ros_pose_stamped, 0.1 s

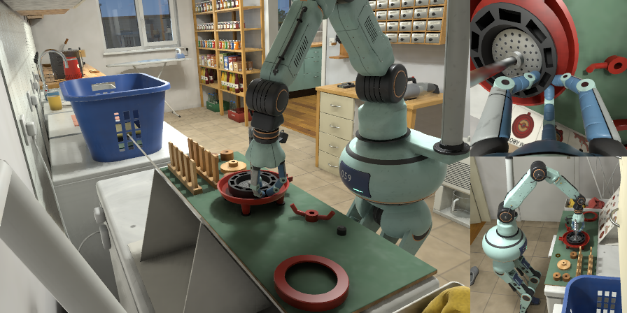R 449 127 70, -2 -17 -99, -5 98 -17, 16, tips 0 -23 147, 10 8 144, -10 7 144. Base. Camera 809 881 473, -33 -88 -34, -93 37 -6
pose: {position: {x: 0.4488, y: 0.1265, z: 0.0702}, orientation: {x: 0.025, y: -0.996, z: 0.084, w: 0.011}}
gripper: {position: 0.0163}
thumb: {thumb_x: 0.0000, thumb_y: -0.0232, thumb_z: 0.1470}
index: {index_x: 0.0105, index_y: 0.0079, index_z: 0.1442}
middle: {middle_x: -0.0098, middle_y: 0.0072, middle_z: 0.1435}
base: {forward: 0.0000, left: 0.0000, turn_left: 0.000}

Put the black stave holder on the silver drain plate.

pose: {position: {x: 0.4487, y: 0.1263, z: 0.0702}, orientation: {x: 0.025, y: -0.996, z: 0.085, w: 0.011}}
gripper: {position: 0.0011}
thumb: {thumb_x: 0.0000, thumb_y: -0.0142, thumb_z: 0.1430}
index: {index_x: 0.0095, index_y: 0.0038, index_z: 0.1422}
middle: {middle_x: -0.0099, middle_y: 0.0032, middle_z: 0.1425}
base: {forward: -0.0002, left: -0.0002, turn_left: 0.000}
